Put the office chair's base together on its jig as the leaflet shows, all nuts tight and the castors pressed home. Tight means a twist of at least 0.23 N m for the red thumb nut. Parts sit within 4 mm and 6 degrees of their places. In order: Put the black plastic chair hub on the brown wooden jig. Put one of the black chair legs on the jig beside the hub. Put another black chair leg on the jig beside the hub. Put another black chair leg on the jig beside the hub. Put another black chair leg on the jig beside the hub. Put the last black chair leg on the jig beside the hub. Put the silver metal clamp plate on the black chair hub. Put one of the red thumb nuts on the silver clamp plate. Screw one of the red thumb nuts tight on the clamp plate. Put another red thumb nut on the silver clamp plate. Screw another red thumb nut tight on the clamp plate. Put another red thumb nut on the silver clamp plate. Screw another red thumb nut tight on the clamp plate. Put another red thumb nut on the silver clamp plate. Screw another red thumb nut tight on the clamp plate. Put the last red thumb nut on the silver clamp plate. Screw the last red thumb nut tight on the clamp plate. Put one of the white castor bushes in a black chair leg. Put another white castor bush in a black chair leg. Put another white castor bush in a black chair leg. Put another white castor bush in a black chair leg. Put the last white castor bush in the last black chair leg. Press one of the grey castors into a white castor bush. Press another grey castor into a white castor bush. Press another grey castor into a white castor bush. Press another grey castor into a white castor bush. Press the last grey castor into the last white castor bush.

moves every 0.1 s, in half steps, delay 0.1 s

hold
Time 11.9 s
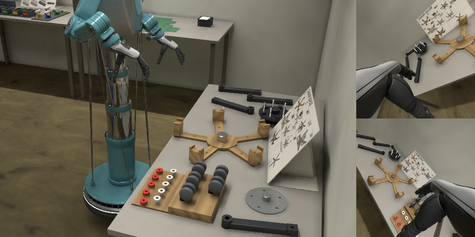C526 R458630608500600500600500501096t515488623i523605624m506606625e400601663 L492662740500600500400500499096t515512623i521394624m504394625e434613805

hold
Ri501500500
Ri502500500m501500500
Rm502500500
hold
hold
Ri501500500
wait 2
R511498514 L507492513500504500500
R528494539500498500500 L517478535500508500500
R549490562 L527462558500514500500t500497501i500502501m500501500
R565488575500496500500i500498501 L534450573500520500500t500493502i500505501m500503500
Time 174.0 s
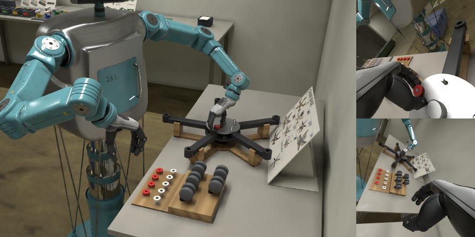C526 R468635480500600500578500563046t515516625i523577625m506577626e394616491 L546701642500600501572499570031t515476625i523431626m507430625e526619703

L500498498500400498500t500495500i500506500m500505500
L497498496498426498500t500498500i500507500m500505500
L497498496496464499500t501500500i500501500m500505500
L497500496498490500500i500500499m500505500
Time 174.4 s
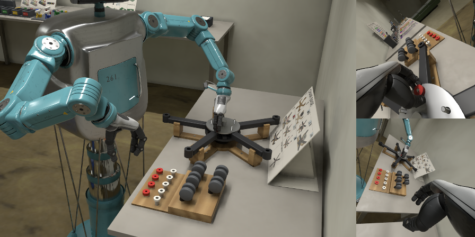C526 R468635480500600500578500563046t515516625i523577625m506577626e394616491 L547700642500600501509499600022t514474625i524437626m507437625e520610714

Lm500506500
L496500501500524500500t502494499i500504499m500501499
L496500501500564500500t502487497i499507499m500503498
L496502501500594500500t502482496i499509498m499505497e529538458
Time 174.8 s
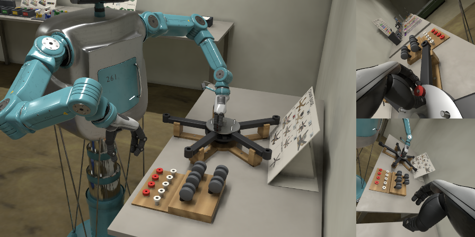C526 R468635480500600500578500563046t515516625i523577625m506577626e394615491 L546700642500600500510500599021t514475625i524438625m507440626e520610714

L498500498500610500500t501482495m499506497
L498500500500618500500i499509497
L498502500502620500500
L498502502502620500500i498509497e537530418
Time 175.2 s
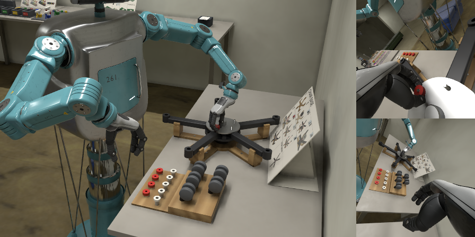C526 R468635480500600500578500563046t515516625i523577625m506577626e394616491 L546700642500600499568500573018t514473625i524439626m506440625e527619703

L498502502502620498500
L501502504502620498500
L503500504502620498500
L503500504502620498500
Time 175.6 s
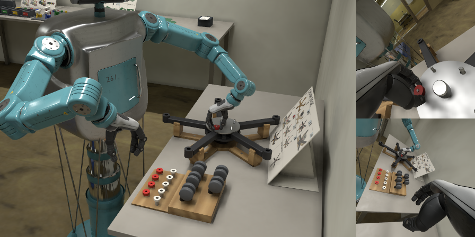C526 R468635480500600500578500563046t515516625i523577625m506577626e394616491 L545700642500600499600500495018t514473625i524439626m506440625e533624687

L505500503502620498500e513496463
L504500501502604498500t501490497i499506498m500504498
L504500501502560500500t501498500i500501500m500501500
L502500500500520500500t501501500i500499500m500499500
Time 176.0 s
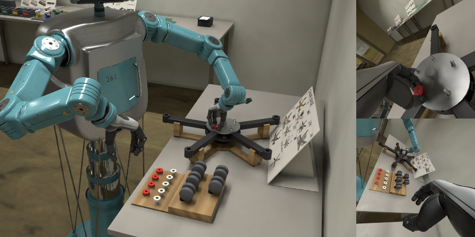C526 R468635480500600500578500563046t515516625i523577625m506577626e394615491 L546700643500600499554500416018t513472624i524438626m506440625e536624680

Lt501501500i500498500
Lt500501500i500498500m500498500
Lt500502500i500498500m500498500
Lt501506500i500493500m500491500
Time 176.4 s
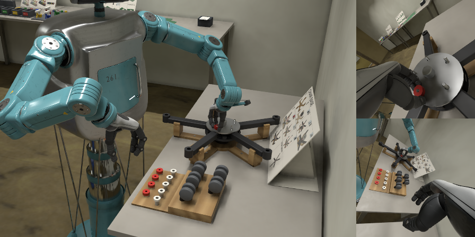C526 R468635480500600500578500563046t515516625i523577625m506577626e394615491 L546700643500600500546500411023t513475625i524436626m506437625e536624680

Li500492500m500488500
Lt501503500m501492500
Lt501500500
Lm500501500
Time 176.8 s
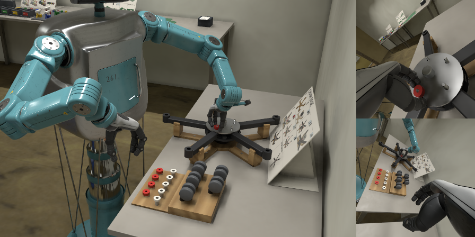C526 R468635480500600500578500563046t515516625i523577625m506577626e394615491 L546700643500600499546500411037t515479625i524427626m506427625e536624680

Lm500501500
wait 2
L500500500502452500500
L500500500502404500500
L500502500500384500500
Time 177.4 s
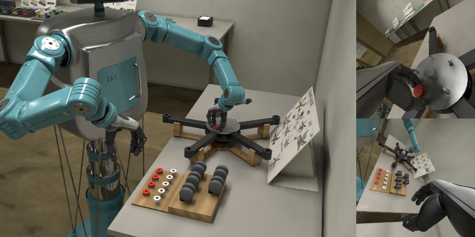C526 R468635480500600500578500563046t515516625i523577625m506577626e394615491 L546700643500600500566500424037t515479625i524427626m506428625e536625680

L500500500498382500500e488494543
L500500500498380500500
L500500500500380500500
L500500500500382500500
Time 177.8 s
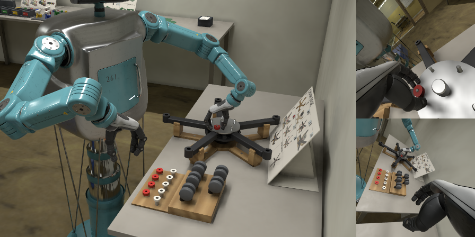C526 R468635480500600500578500563046t515516625i523577625m506577626e394615491 L546700642500600500600500501037t515479625i524427626m506428625e533624688

L500500500498382500500t500496500i500505500m500503500
L500500500498382500500t500494500i500507500m500505500e464458580
L500500500498382498500i500507500m500505500
L500500498498390498500t500495500i500507500m500505500
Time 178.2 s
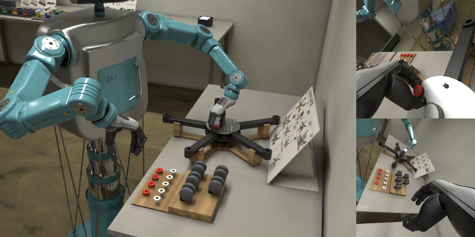C526 R468635480500600500578500563046t515516625i523577625m506577626e394616491 L546701642500600501564499577028t515475625i524433626m506431625e526619704

L500500498498400498500t500495500i500502499m500505500
L499498496498426500500t501500500m500505500
L497498496498464500500i499501499m500505500
Lm500505500
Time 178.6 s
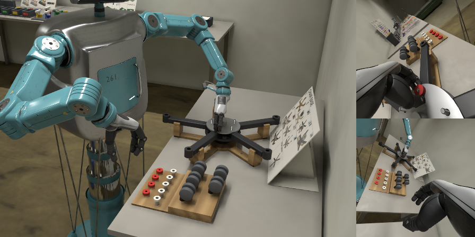C526 R468635480500600500578500563046t515516625i523577625m506577626e394616491 L547700642500600501506499600023t513474625i524435625m506437625e521610714

Lm500505500
L496502501500524500500t502493499i500501500m500501499
L496502501500564500500t502487497i499503499m500503498
L494502501500594500500t502483496i499506499m500505497
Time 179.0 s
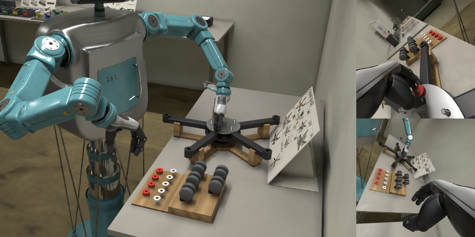C526 R468635480500600500578500563046t515516625i523577625m506577626e394616491 L547700642500600500510500599022t514475625i524436625m506440626e521610714

L496500499500610500500t502484496i499506498m500507497e535546440
L496500499500618500500t501485496i499507498
L498500500502622500500m499508497
L498500502502622500500m499507497
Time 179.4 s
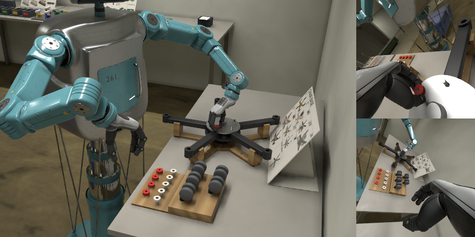C526 R468635480500600500578500563046t515516625i523577625m506577626e394615491 L546701642500600499582500557018t515472624i523437625m507440625e527619703

L499500504502620500500t500485496e534520422
L501500504502620500500
L501500506502620500500t500487496i500506498m500506497
L503500506502620498500t500490498i500505499m500505498
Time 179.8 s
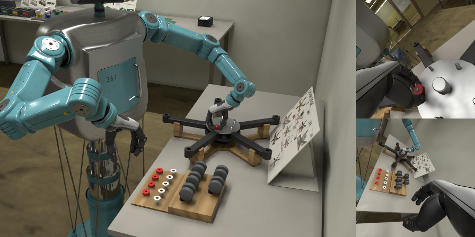C526 R468635480500600500578500563046t515516625i523577625m506577626e394616491 L546701642500600499596500473018t514471624i523436625m506440625e533625687

L505500505502618498500
L507500503502604498500t500494498i499503499m500504498e512486477
L507500503502560500500t501498500i500501500m500501500
L506500501500520500500t501500500i500499500m500500499
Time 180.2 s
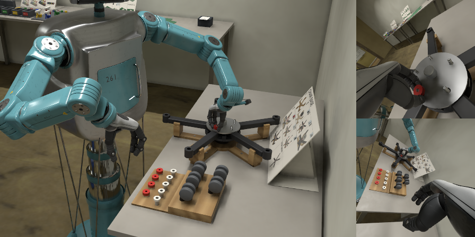C526 R468635480500600500578500563046t515516625i523577625m506577626e394616491 L546700643500600500554500416019t513472624i524437625m506439625e536625680

L504500501t502501500i500498500m500499500
L502500502500498498500t502501500i500497500m500499500
Lt502502500i500497500m500498500
L502502500t502506500i500493500m500491500
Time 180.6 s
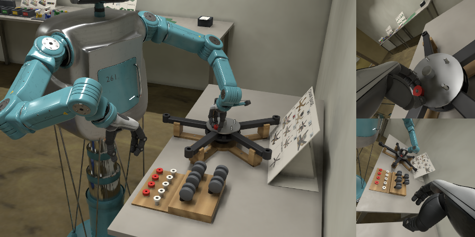C526 R468635480500600500578500563046t515516625i523577625m506577626e394616491 L546700643500600500546500411024t513475625i524434625m506436626e536624679

Lt502507499i500495500m501489499
Lt501503499i500496500m501493499
hold
Lt500499500m500501500
